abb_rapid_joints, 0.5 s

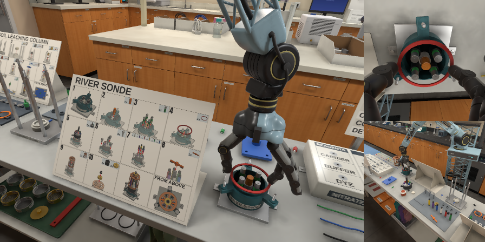R joints 38 51 -22 100 19 33 37, 427 -569 96, -10 -6 -99, -26 -96 9, 88, tips 0 -58 176, 30 105 171, 0 53 178, -30 106 170. Torso joints 604. Base. Camera 3 -413 480, 86 6 -51, 11 -99 6
MoveAbsJ [38.3,50.8,-21.9,100.3,18.8,33.1,36.8], vmax, fine, tool0;
g_MoveTo 88.0;
Set_thumb [0.0,-58.2,176.1];
Set_index [30.3,105.2,170.8];
Set_middle [0.0,53.1,178.0];
Set_ring [-30.3,106.3,170.0];
Set_torso [604.0];
Set_base [0.0,0.0,0.0];

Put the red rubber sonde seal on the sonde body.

MoveAbsJ [38.4,51.1,-21.8,100.3,18.9,32.7,36.7], vmax, fine, tool0;
g_MoveTo 73.3;
Set_thumb [0.0,-54.2,176.1];
Set_index [30.3,105.3,170.7];
Set_middle [0.0,47.6,178.4];
Set_ring [-30.3,105.9,170.2];
